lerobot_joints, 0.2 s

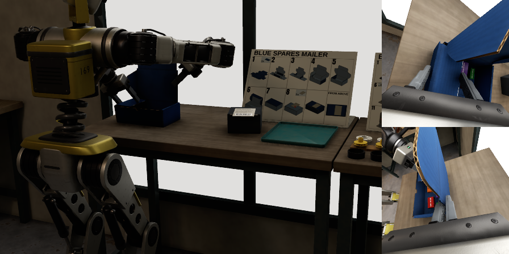R joints 79 34 -81 69 123 -70 -63, 534 -80 149, -9 71 -70, 99 2 -10, 5. L joints 91 46 -114 118 47 -44 96, 463 101 72, 48 -34 -81, -4 -93 37, 70. Torso joints 377. Base. Camera -1333 -1031 541, 87 41 -27, 42 -91 -3
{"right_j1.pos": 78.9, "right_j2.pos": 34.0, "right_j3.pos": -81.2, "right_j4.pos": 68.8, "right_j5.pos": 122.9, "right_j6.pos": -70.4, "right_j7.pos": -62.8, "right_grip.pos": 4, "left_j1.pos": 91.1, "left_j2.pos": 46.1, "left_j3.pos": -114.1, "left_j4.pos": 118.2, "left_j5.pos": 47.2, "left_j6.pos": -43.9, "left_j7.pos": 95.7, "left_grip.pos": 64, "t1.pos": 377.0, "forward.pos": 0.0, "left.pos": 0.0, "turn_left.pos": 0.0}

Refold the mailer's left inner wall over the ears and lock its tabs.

{"right_j1.pos": 78.9, "right_j2.pos": 33.9, "right_j3.pos": -81.2, "right_j4.pos": 68.8, "right_j5.pos": 122.9, "right_j6.pos": -70.5, "right_j7.pos": -62.8, "right_grip.pos": 0, "left_j1.pos": 91.0, "left_j2.pos": 44.6, "left_j3.pos": -114.5, "left_j4.pos": 118.6, "left_j5.pos": 43.4, "left_j6.pos": -49.0, "left_j7.pos": 97.1, "left_grip.pos": 46, "t1.pos": 377.1, "forward.pos": 0.0, "left.pos": 0.0, "turn_left.pos": 0.0}
